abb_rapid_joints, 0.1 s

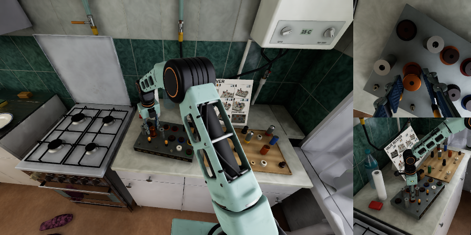R joints -29 49 8 76 -7 55 1, 530 335 104, 0 1 -100, 61 -80 0, 43. Torso joints 432. Base. Camera 2 143 713, 72 7 -69, 10 -100 0
MoveAbsJ [-28.7,49.2,8.3,76.2,-7.4,54.7,1.1], vmax, fine, tool0;
g_MoveTo 42.6;
Set_torso [432.2];
Set_base [0.0,0.0,0.0];

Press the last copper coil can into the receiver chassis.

MoveAbsJ [-28.6,48.6,8.4,76.2,-7.4,55.3,1.0], vmax, fine, tool0;
Set_base [-0.2,-0.1,0.0];
